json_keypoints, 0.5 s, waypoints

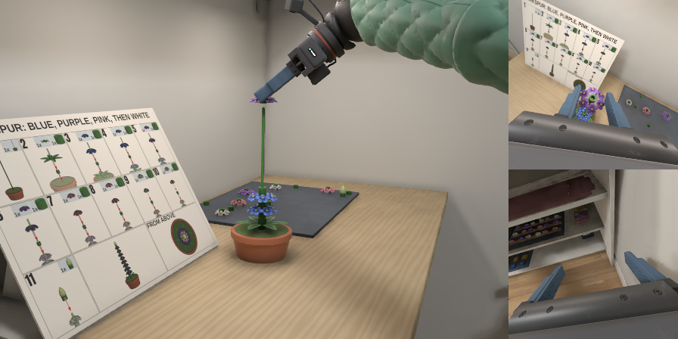R 454 -242 565, 84 0 -54, 0 -100 0, 110. L 888 398 1058, 71 29 -64, 38 -92 0, 45. Base. Camera 493 1173 1082, 46 -87 -18, -88 -47 1
{"right": {"points": [353.4, -241.6, 630.1, 454.3, -176.8, 565.0, 454.3, -306.8, 565.2]}, "left": {"points": [803.4, 363.1, 1135.3, 900.7, 368.7, 1058.2, 876.0, 428.3, 1058.3]}, "base": [0.0, 0.0, 0.000]}

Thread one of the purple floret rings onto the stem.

{"right": {"points": [353.2, -241.6, 630.2, 454.1, -176.8, 565.1, 454.1, -306.8, 565.4]}, "left": {"points": [803.3, 363.0, 1095.6, 899.9, 370.3, 1018.6, 876.7, 426.3, 1018.7]}, "base": [0.1, 0.0, 0.000]}
